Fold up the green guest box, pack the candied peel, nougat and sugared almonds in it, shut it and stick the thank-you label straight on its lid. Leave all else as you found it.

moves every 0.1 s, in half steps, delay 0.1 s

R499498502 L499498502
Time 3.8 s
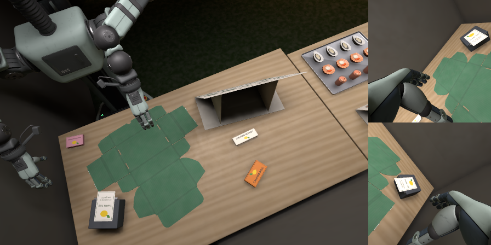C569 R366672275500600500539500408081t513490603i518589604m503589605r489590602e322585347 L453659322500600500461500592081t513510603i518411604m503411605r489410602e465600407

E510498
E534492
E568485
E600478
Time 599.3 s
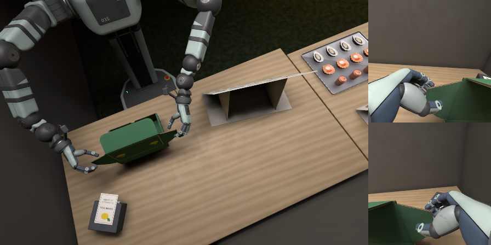C569 R402687286582557504504501400033t512517605i518561605m504562605r490562602e348616359 L478687316438558447435500576032t512482604i518438605m503438605r489439602e515629420

hold
Rt500505500i500498501m500496500r500497500 Lt500497500i500503500m500503500r500503500
Rt500506500i500496501m500495500r500495500 Lt500495500i500504500m500504500r500505500
Rt500506500i500496500m500495500 Li500504500m500504500
Rt500506500i500494500m500495500r500495500 Lt500496500i500504500m500504500r500505500
Rt500505500i500493500m500495500r500495500 Lt500496500i500504500m500504500r500505500
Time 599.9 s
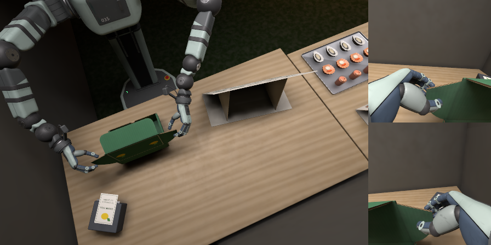C569 R402687286582557504504501400024t512522605i518558606m504558605r490558602e348616359 L478687316438558447435500576024t512479604i518442605m503442605r489443602e515629420

Rt500506500m500495500r500495500 Lt500496500i500504500m500504500r500505500
Rt500506500i500493500m500495500r500495500 Lt500496500i500504500m500505500r500505500
Rt500506500i500493500m500495500r500495500 Lt500496500i500504500m500505500r500505500
Rt500506500i500493500m500495500r500495500 Lt500496500i500504500m500505500r501500500
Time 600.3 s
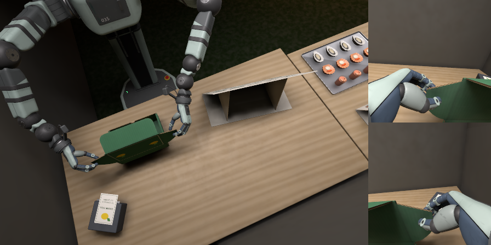C569 R402687286582557504504501400013t512527605i518552606m504553605r490553602e348616359 L479687316438558447435500576017t513475604i518446605m503446605r489447602e515629420

Rt500506500i500493500m500495500r500495500 Lt500496500i500505500m500505500r500499500
Rt500502499i500494499m500495499r499500500 Lt500496500i500505500m500505500r500498500
Rt500501499i500496499m500494500r500501499 Lt500496500i500505500m500505500
Rt501513496i500494498m500498499r500497499 Lt500496500i500505500m501500500
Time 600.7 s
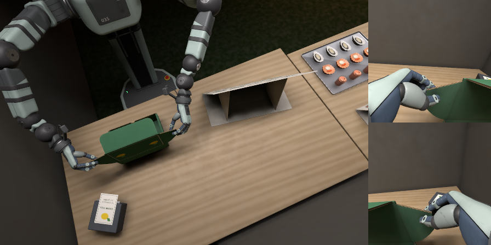C569 R402687286582557503504501400001t512532606i518544606m504547606r490550603e348616359 L478687316438558447435500576006t513470604i518452605m503452605r489448602e515629420

Rt503523491i499490495m500496497 Lt500501500i500505500m500499500
Rt504530486i498486493m500494495r500497499 Lt500495498i500502499m500503499r500501500
Rr500496498 Lt501486494i499507496m500507497r500502499
Rt504527487r501495498 Lt503477489i499511493m501509496r500504499
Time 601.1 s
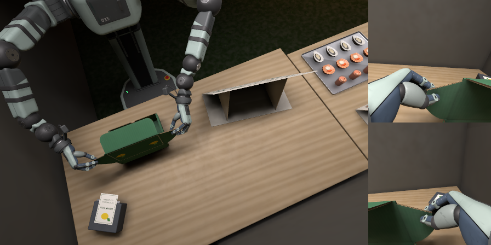C569 R402687286582557504504501400000t512533605i518543606m503546605r489549602e348616359 L479687316438558447435500576002t513469605i518455606m503452606r489448602e515629420

Rr501496499 Lt503477489i499512494
hold
Lt503479490m500508496r501503499
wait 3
Ri495485493r500496498
hold
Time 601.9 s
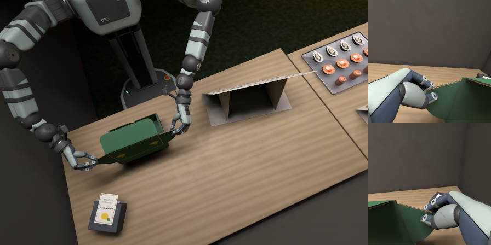C569 R402687286582557504504501400000t512534605i521543605m503546605r490549602e348616359 L478687316438558447435500576000t512466603i518456604m503454605r490450602e515629420

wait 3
L499496504
hold
L501496504
hold
Rt505526487
hold
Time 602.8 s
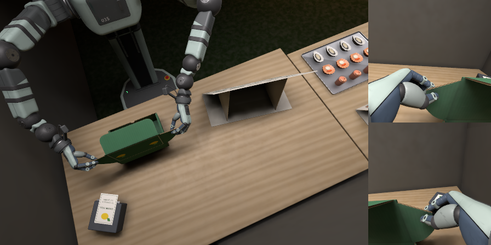C569 R402687286582557504504501400000t512534605i519543606m503546605r490549602e348616359 L478687316438558447435500576000t513466603i518456605m503454605r490451602e515629420

R499498504500504500500 L499498504500494500500
R501498506500510500500 L499496506500490500500
R500496510500516500500 L496496507498486500500
R500496510500520500500 L494498509498480502500
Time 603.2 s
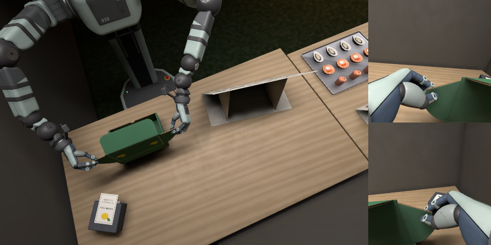C569 R402687286582557501501501400000t512534605i519543606m503546605r490549602e348615360 L478687316440558445432500574000t513466603i518456605m503454605r490451602e515629420

R500496510500520500500 L494500509500478502500t504480491i498511495m501509496r500503499
R502498511500520502500 L494498509500480500500
R501498513500522502500 L492498508500480500500
R501496515500522500500i497483492 L492498508500478500500
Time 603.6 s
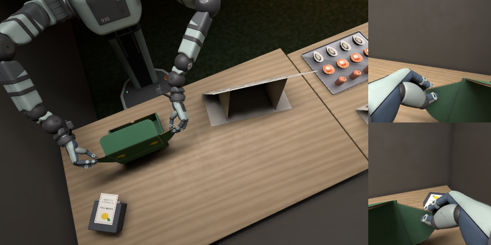C569 R402687287581557489486501401000t512534605i519543606m503546605r489549602e350610361 L478687317448557436423500563000t512466603i517456605m504454605r490450602e514628419

R499498514500520500500 L490498510500478500500
R501498515500520500500 L490498510500480500500e487514485
R501498515500522500500 L490498510500480500500
R503498515500522500500 L491500510500478500500
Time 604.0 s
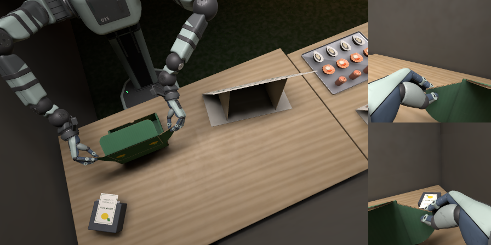C569 R401687290578558475470501405000t512534605i519543606m503546605r489549602e351605362 L476687319460557429413501549000t512465603i516456605m505454606r490450602e512630416

R505498515500520500500 L490500510500478500500
R504498517500520500500 L488500509502478500500
R505498515500522500500 L487500511500478502500
R505500515500522500500 L487500511500480502500
